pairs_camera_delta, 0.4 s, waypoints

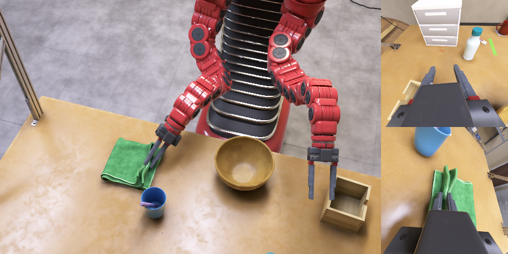R -141 122 1615, -56 82 15, -82 -51 -28, 12. L 376 197 1351, -4 100 -3, -100 -4 3, 47. Camera 1409, 0 -59 -81

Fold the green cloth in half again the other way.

R: position x=+0 y=+0 z=+0 grip=+9 | L: position x=+0 y=+0 z=+0 rotation rx=+0.0 ry=+0.1 rz=+0.0
